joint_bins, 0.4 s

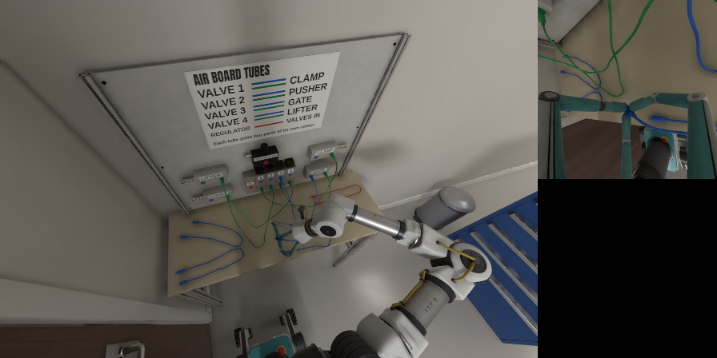R joints 130 75 -113 126 -72 57 -1, 480 -135 62, 26 50 -83, -60 -58 -54, 9, tips 0 -9 166, 10 5 166, -12 5 167. Torso joints 204. Base. Head -16 53. Camera 217 -30 865, 57 -17 -80, -28 -96 0

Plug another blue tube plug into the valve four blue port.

139 147 140 124 139 140 168 0 128 127 129 128 128 128 129 128 128 128 128 128 128 128 128
